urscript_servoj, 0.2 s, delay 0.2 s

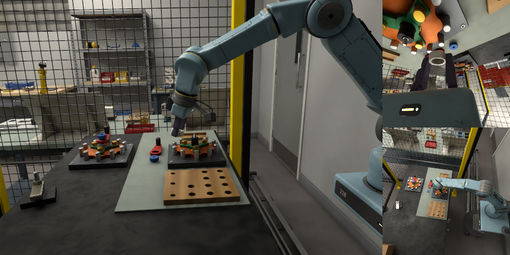R joints -8 38 -20 81 -4 53 -2, 691 -69 95, 28 -13 -95, 41 91 0, 30. Torso joints 587. Base. Camera 683 694 318, -5 -96 -27, -100 6 -3
servoj([-0.1366, 0.6695, -0.3538, 1.4153, -0.0745, 0.9254, -0.0363])
rq_move(147)
set_torso([0.587])
set_base([0.000, 0.000, 0.0000])

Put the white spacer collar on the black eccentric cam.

servoj([-0.1482, 0.6158, -0.3761, 1.5071, -0.0693, 0.8829, -0.0006])
rq_move(254)
set_base([0.000, 0.000, -0.0001])
